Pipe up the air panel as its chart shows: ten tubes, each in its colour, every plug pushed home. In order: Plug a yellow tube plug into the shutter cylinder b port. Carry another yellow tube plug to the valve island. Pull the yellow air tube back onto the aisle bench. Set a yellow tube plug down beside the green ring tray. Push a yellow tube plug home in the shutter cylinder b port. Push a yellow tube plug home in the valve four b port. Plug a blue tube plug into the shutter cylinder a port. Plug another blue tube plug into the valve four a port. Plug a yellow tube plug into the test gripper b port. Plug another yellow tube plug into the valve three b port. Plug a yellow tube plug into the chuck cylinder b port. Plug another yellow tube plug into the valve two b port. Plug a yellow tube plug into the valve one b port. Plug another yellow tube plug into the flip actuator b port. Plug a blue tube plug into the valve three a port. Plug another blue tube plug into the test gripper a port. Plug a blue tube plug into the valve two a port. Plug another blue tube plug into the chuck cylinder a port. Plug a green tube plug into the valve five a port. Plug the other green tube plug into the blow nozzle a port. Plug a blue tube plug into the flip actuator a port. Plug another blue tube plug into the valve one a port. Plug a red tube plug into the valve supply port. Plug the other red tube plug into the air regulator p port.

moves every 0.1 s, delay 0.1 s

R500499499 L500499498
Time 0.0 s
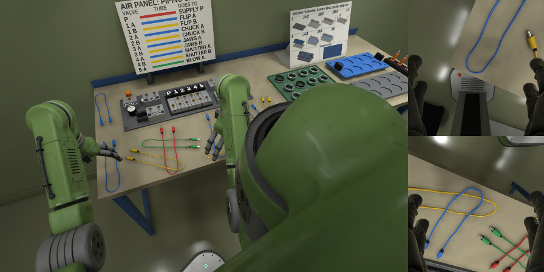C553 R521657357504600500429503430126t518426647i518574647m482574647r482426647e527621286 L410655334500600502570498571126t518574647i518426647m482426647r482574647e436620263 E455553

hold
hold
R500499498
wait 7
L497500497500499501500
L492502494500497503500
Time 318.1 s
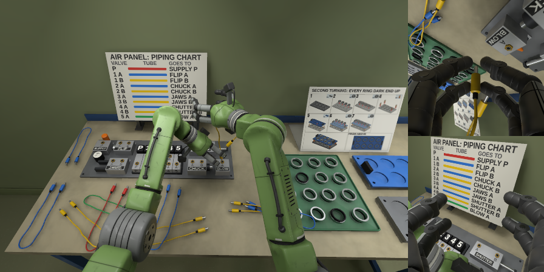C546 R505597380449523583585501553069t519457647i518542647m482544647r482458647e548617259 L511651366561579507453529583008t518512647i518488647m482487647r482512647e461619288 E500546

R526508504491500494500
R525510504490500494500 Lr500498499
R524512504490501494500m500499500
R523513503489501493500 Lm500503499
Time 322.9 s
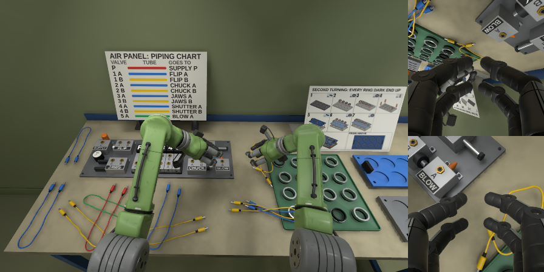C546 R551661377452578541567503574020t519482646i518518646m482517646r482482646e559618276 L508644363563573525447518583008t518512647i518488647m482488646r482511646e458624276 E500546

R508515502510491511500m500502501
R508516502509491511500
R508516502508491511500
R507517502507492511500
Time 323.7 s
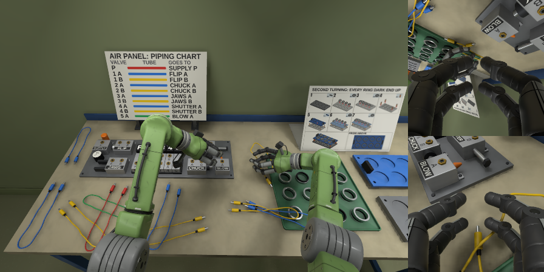C546 R556672379423550541547502588021t519481647i518518647m482519647r482481647e570624283 L507644363563574525447518583008t518512647i518488647m482488646r482511646e458624276 E500546

hold
hold
R499499498
hold
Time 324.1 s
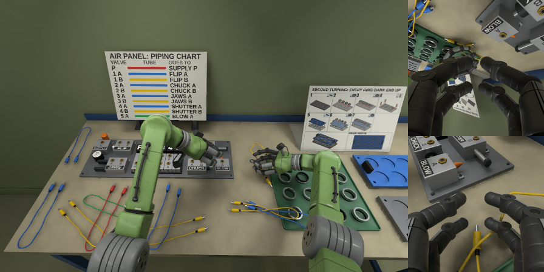C546 R556673380422548540547502588021t519481647i518518647m482519647r482481647e571624284 L508644363563574525447518583008t518512647i518488647m482488646r482511646e458624276 E500546

R499501499
R499504500
R499507500
R498509499
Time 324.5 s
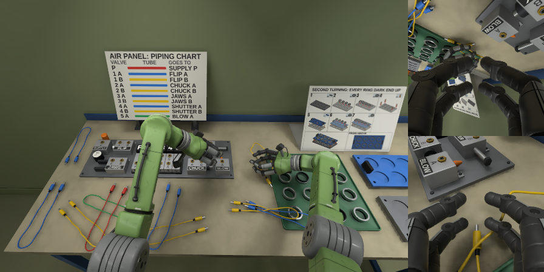C546 R556675380422548540547502588021t519481647i518518647m482519647r482481647e571624284 L508644363563574525447518583008t518512647i518488647m482488646r482511646e458624276 E500546

R498510499
R499509498
R501508499
R502508498
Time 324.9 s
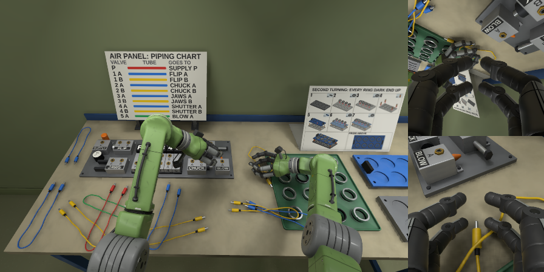C546 R556679380422548540547502588021t519481647i518518647m482519647r482481647e572625285 L508644363563574525447518583008t518512647i518488647m482488646r482511646e458624276 E500546

R504505497
R506501495
R508499494
R508499494
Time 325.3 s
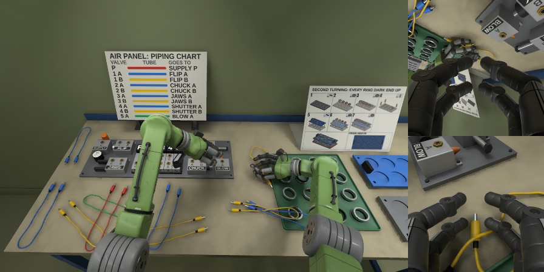C546 R558681379422548540547502588021t519481647i518518647m482519647r482481647e573626285 L508644363563574525447518583008t518512647i518488647m482488646r482511646e458624276 E500546

R506500495
R504500496
hold
hold
